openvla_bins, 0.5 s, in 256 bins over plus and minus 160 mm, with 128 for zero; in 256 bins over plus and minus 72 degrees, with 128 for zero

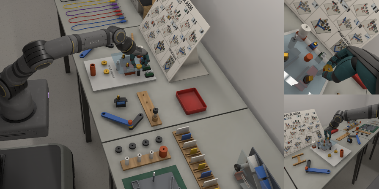R -13 -127 1639, -3 71 70, 94 -22 26, 18, tips 13 22 104, 17 53 106, 4 54 105. Camera 1134, 4 -71 -71

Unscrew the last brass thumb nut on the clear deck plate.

127 128 128 129 95 95 11 128 128 128 128 128 128 128 128 128
